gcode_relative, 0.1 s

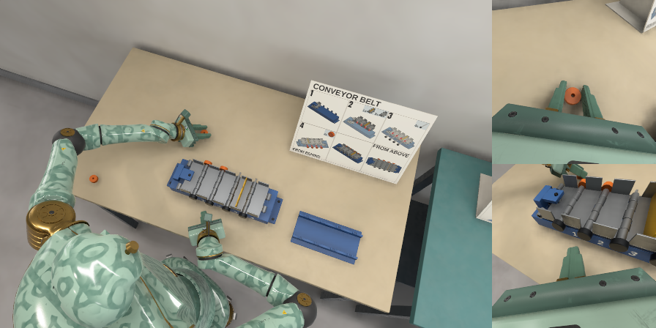R 353 47 60, 45 62 -64, 81 -58 0, 0. L 612 281 15, 70 -33 -63, -43 -91 0, 29. Base. Camera 232 -245 1219, 29 24 -93, 64 -77 0

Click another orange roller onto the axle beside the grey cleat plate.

T2 G91 G1 X-0.1 Y0.0 Z3.5 A0.1 B0.1 C0.1 S19.1
